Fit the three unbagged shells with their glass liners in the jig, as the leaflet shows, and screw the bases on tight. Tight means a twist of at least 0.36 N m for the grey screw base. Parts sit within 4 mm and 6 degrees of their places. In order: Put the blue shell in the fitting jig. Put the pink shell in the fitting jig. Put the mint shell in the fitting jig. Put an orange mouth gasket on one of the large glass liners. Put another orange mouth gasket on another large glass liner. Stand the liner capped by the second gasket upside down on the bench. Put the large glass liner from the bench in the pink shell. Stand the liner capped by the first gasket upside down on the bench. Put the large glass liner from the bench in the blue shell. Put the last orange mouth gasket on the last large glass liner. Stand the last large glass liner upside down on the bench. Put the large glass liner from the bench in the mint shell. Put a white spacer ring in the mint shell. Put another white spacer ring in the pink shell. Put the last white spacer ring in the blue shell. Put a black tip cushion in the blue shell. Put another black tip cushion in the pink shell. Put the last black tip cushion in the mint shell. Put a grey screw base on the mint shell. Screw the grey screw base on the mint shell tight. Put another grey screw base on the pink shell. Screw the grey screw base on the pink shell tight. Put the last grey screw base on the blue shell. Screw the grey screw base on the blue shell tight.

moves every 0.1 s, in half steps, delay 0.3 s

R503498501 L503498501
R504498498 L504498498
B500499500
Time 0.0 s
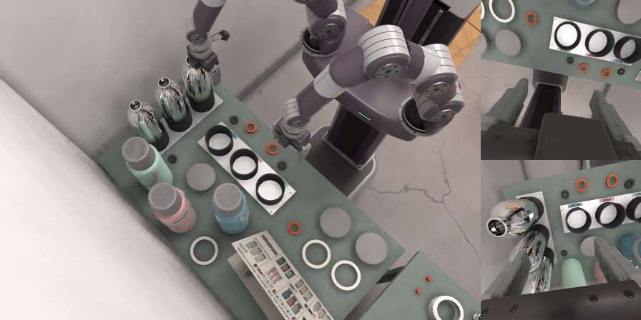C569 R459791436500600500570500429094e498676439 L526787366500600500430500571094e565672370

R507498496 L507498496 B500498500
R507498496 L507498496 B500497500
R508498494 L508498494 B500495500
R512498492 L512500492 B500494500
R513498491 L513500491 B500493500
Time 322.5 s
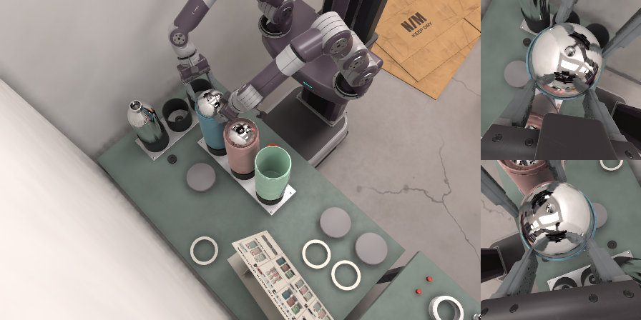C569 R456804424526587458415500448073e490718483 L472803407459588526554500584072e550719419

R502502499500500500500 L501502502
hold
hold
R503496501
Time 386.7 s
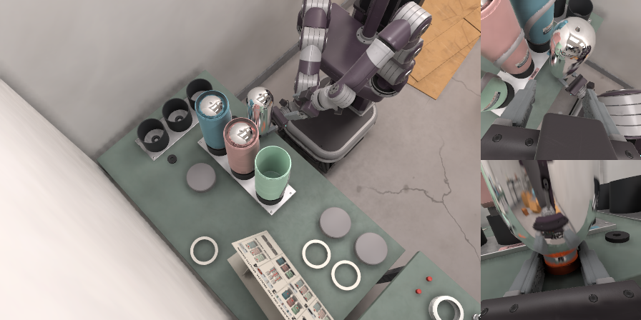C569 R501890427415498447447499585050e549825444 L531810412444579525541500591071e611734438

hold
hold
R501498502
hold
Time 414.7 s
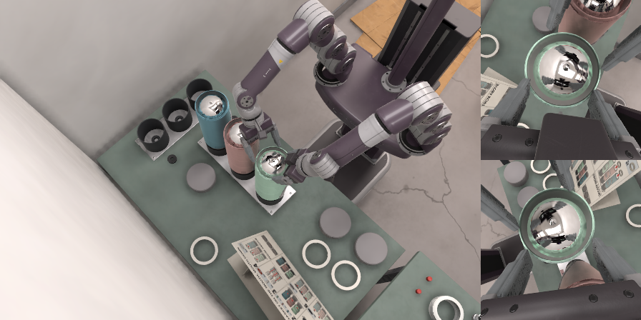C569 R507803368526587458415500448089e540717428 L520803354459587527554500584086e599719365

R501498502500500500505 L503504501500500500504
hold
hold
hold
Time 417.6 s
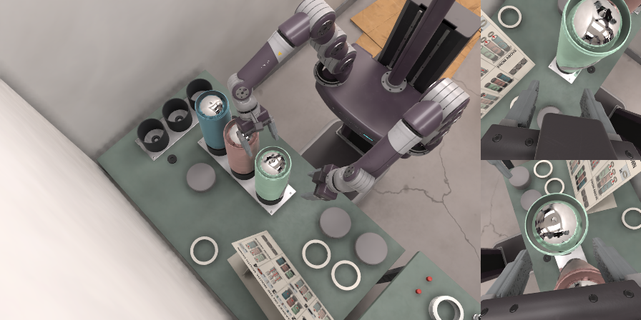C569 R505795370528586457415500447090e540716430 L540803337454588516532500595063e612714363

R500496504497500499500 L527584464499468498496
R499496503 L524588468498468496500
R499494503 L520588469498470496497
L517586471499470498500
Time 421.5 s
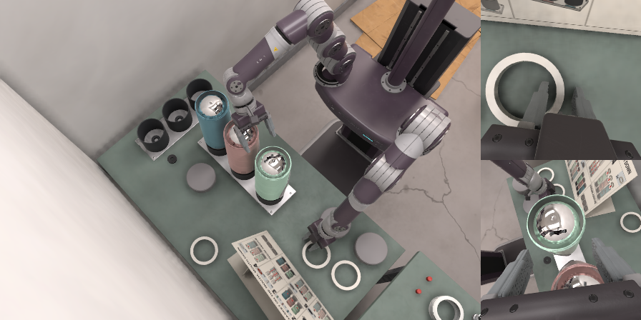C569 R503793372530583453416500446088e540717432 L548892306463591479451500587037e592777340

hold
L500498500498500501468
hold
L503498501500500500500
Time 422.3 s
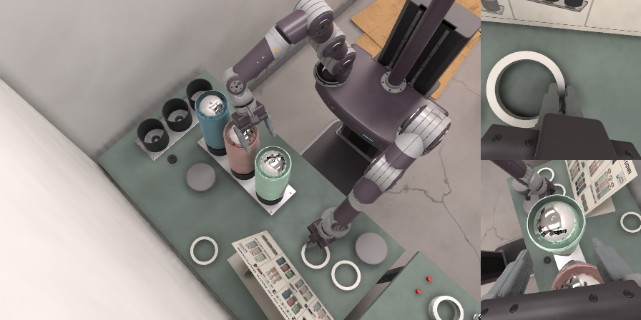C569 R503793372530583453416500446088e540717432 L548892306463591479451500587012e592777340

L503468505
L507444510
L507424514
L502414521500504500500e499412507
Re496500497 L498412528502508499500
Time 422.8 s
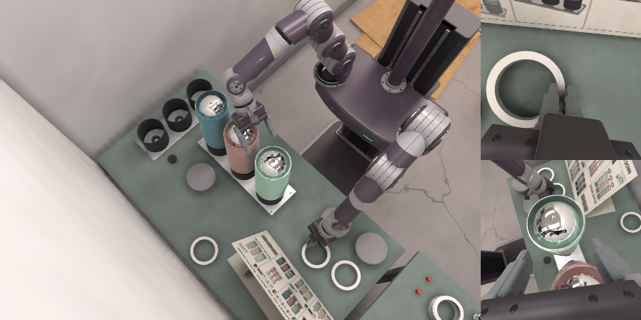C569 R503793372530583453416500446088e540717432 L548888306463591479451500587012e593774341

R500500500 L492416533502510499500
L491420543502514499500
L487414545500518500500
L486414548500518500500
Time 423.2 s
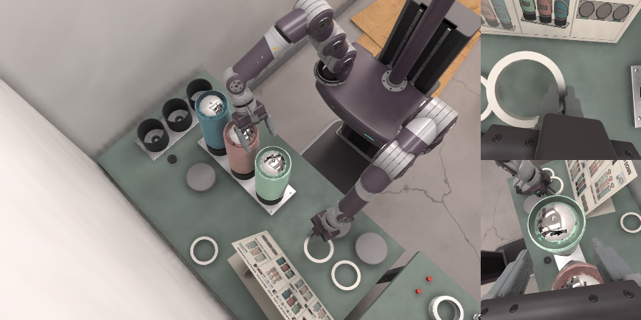C569 R503792372530583453416500446088e539715432 L549873309463590479452501588012e594757343

L485414546502518499500
L486414543502518499500
L487416540502518499500
L488412538503516501500
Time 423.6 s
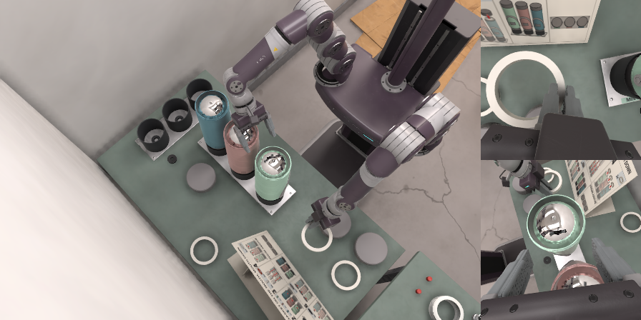C569 R503793372530583453416500446088e539717432 L546853319461590484463501593012e595740349

L491412536503516501500
L493406535500516500500
L494402532500518500500
L496402531501518497500
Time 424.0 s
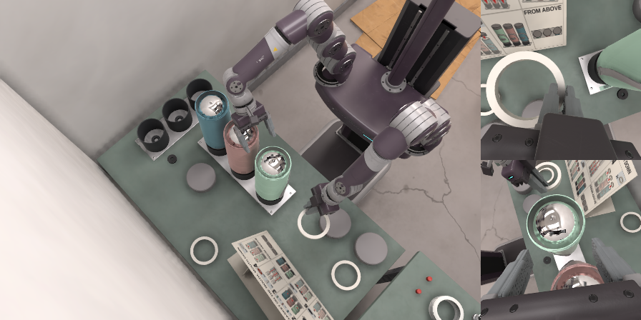C569 R503793372530583453416500446088e539717432 L542834327459591489475500597012e598723355

L491406531501518497500
L486418534500518500500
L479428542500520500500
L475436551502520499500
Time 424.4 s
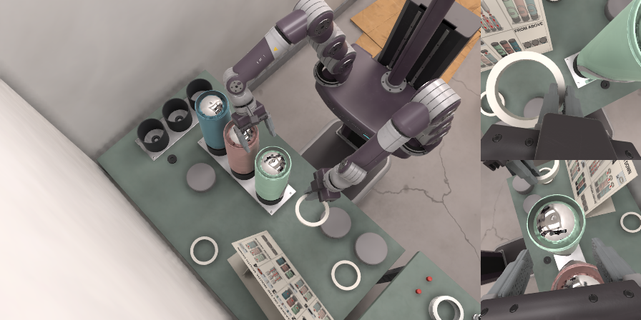C569 R503793372530583453416500446088e539717432 L541813335458591495488500599012e609715365

L461448560503518501500
L446456570501520502500
L440470576500518500500
L438486577501514502500
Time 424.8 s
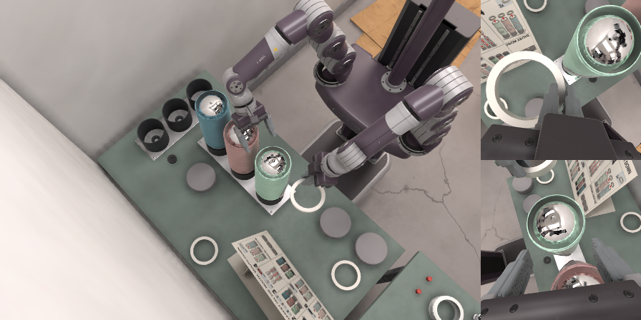C569 R503793372530583453416500446088e539717432 L537798343458591500502501600012e615712371

L441500573501510502500
L445510568501508502500
L456514554501506502500
L471512535
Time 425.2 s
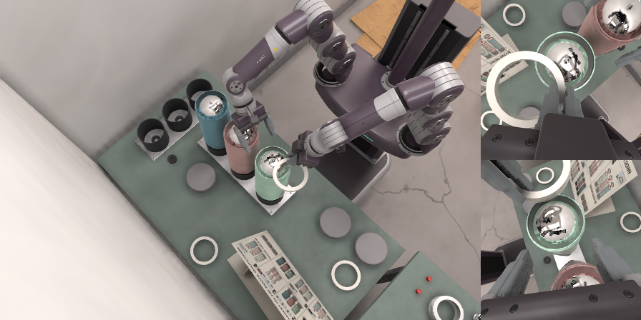C569 R503793372530583453416500446088e539717432 L524792358459591505514501599012e609713374

L485506519
L497502508
hold
hold
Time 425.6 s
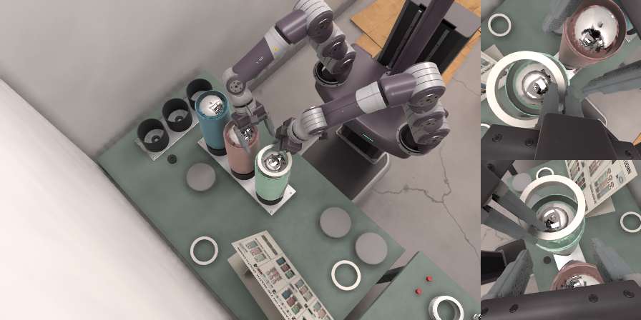C569 R503793372530583453416500446088e539717432 L514795370459591507518501598012e602716377

hold
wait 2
L504498498
hold
hold
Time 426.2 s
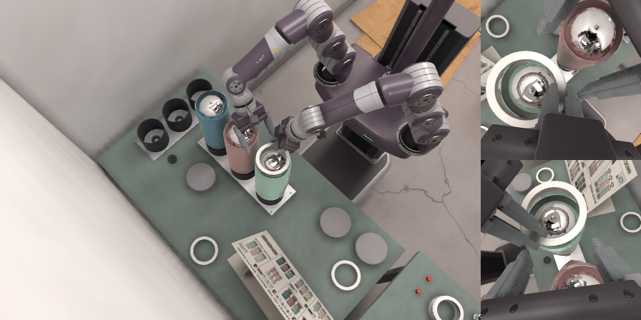C569 R503793372530583453416500446088e539717432 L514795371459591507518501598012e601716377

L504502503
L504506503
L506512504
L506516504
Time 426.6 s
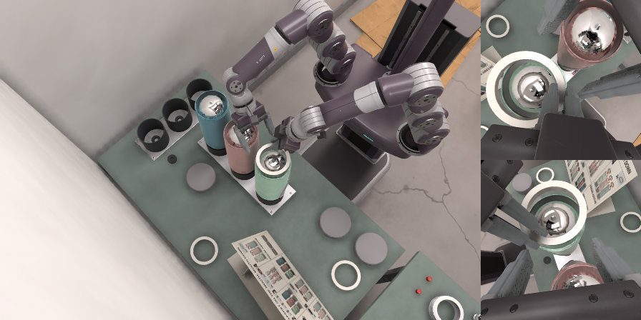C569 R503793372530583453416500446088e539717432 L514795370459591507518501598012e601716377

L504514503
L501512502
L503510501
hold
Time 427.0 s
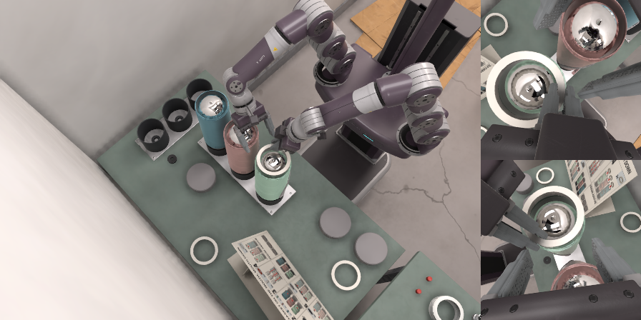C569 R503793372530583453416500446088e539717432 L514798371459591507518501598012e601717377

L504500500
hold
hold
hold
L502498499500502500514
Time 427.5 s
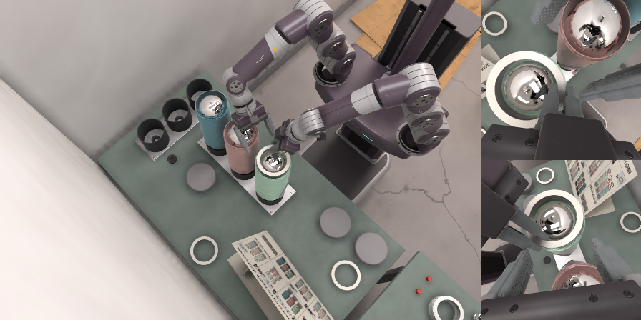C569 R503793372530583453416500446088e539717432 L514800371459591507518501598012e600717377

L503498501500502500508
L503498501
hold
hold
L503498501
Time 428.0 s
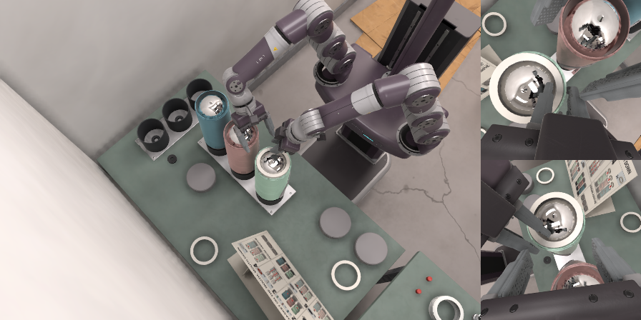C569 R503793372530583453416500446088e539717432 L514800371459591507519501598019e600717377

L503494501
L503486501
L504476500501498502504
L508468498
L517462494501500502504
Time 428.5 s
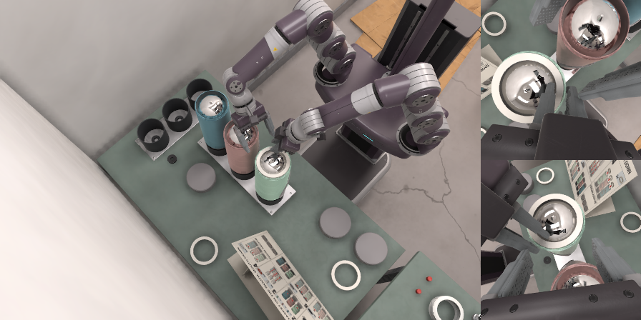C569 R503793372530583453416500446088e539717432 L514800371459591507519501598019e600717377

L529464487
L535472484500500500504
L534484483
L525492487
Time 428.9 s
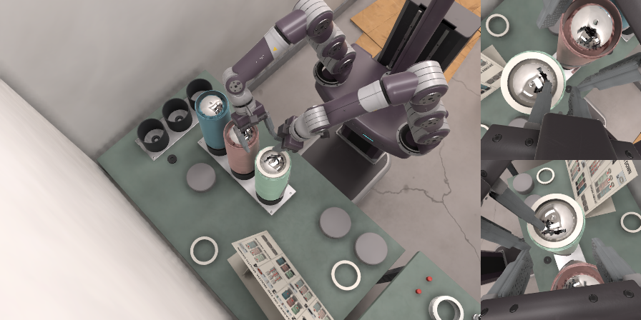C569 R503793372530583453416500446088e539717432 L517793370458590507518500598027e603715377

L512496494
hold
hold
hold
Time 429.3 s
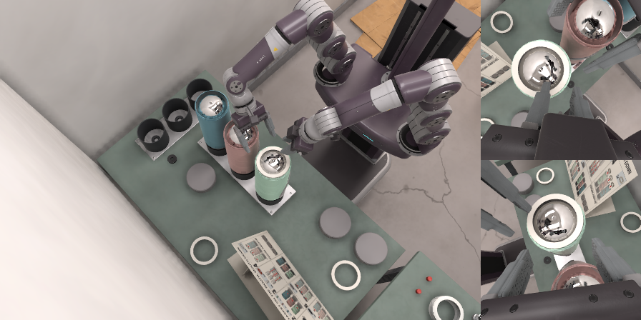C569 R503793372530583453416500446088e539717432 L523790367458590507518500598031e610713377

R495496507 L498498496500498500504
R487496518 L489498492500494500515
R472494532 L477500485500488500500
R459494543 L469502480500482500513
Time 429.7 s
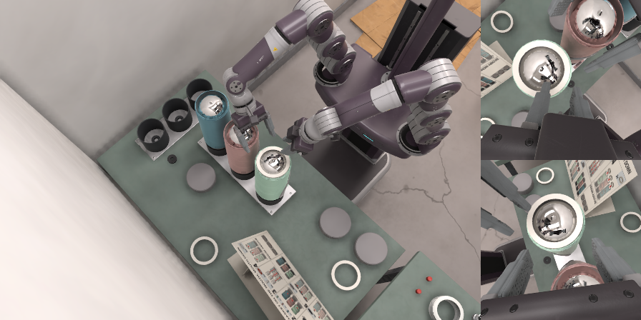C569 R503793372530583453416500446088e539717432 L522790367458591507518500598031e610713377

R454492550 L467502479500480500500
R453492553 L468504481500480500512
R451492554 L473506482500478500500
R451494554 L479508486501478502512
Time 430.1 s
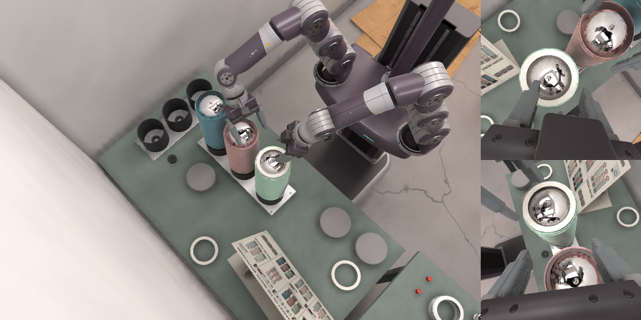C569 R495792380530583453416500446088e536718434 L517791363458591503508500600059e606714376

R453494553 L486510489499480503500
R454492550 L492514493498480501504
R455492548 L497518495500480500500
R457494544 L500522496500482500500
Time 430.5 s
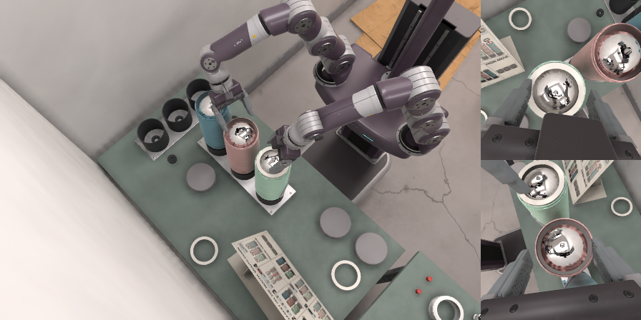C569 R484790391530583452416500446088e530720438 L511793360458591497492499600083e600717375

R470496533 L503522496500486500500
R481498521 L504518498500490500500
R494498510500500500500 L504508500
hold
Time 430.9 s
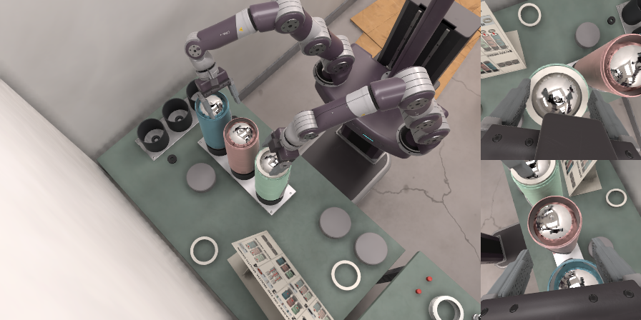C569 R474789401530583453416500446088e523724441 L510797359460591491478500598087e597719375

hold
hold
hold
hold
R504496498
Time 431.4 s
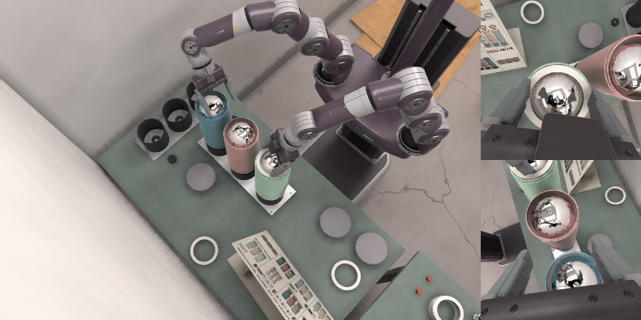C569 R472789403531583453416500446088e521726442 L510799359460591490475500597087e596719375

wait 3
L503504501
L504506500
L504506500
L502506499
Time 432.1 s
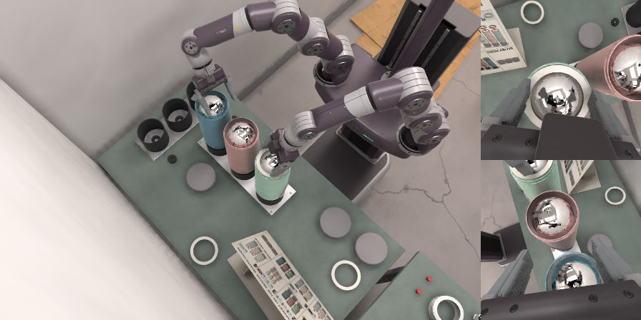C569 R472789403531583453416500446088e521726442 L510799359460591490475500597087e596719375

L502506499
L503504501
L504506500
L503508501500500500500
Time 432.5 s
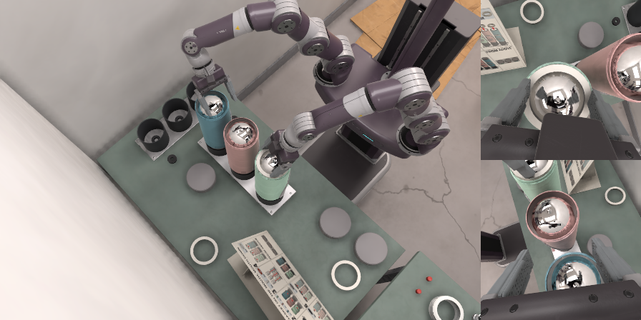C569 R472789403531583453416500446088e521726442 L510801359460591490475500597088e595719375

hold
hold
hold
hold
